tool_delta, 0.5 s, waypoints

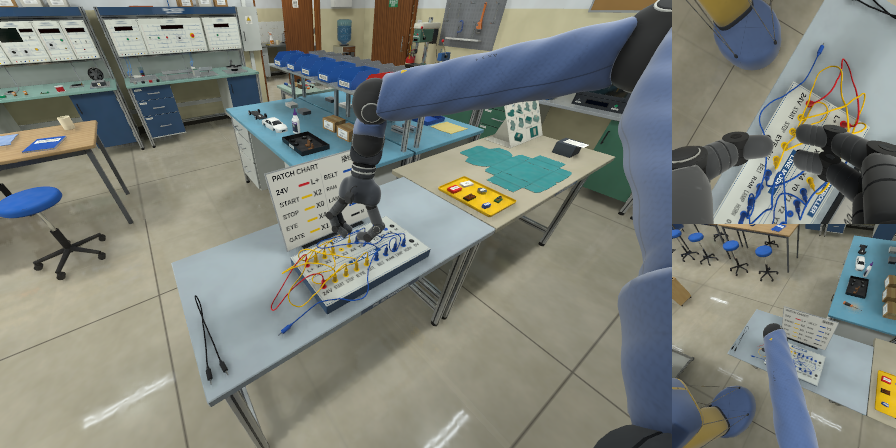R 46 504 580, -11 98 -18, -87 -1 49, 21, tips 0 -23 158, 15 21 160, -15 21 160. Base. Head -13 38. Camera 750, 0 62 78, 100 0 0

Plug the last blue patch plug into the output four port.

R571530515511486428501i500500500m500501500 B500500500
